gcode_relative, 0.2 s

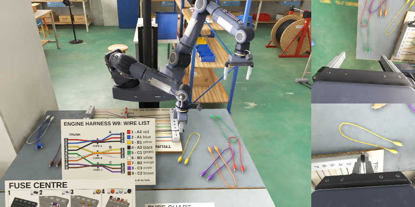R 464 178 95, 0 0 -100, 100 -3 0, 12. L 329 478 335, 0 0 -100, 0 -100 0, 110. Base. Camera 1473 27 878, -85 1 -52, 2 100 0

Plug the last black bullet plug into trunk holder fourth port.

T1 G91 G1 X-15.1 Y-11.2 Z-10.9 A0.0 B0.0 C0.0 S0.0
